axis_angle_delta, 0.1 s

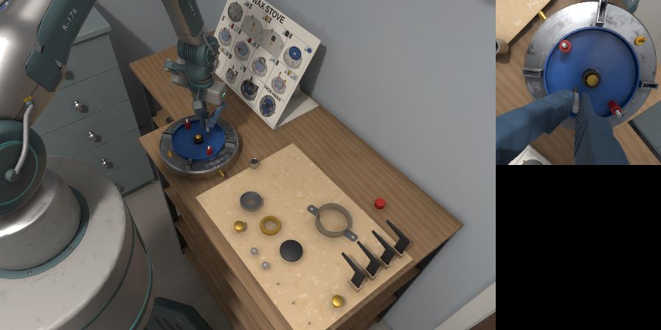R 523 193 97, -1 1 -100, -43 90 1, 7. Camera 70 -460 893, 43 45 -78, 72 -69 -1

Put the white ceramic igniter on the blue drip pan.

position: 0.0 -0.2 0.1; gripper: 0.5
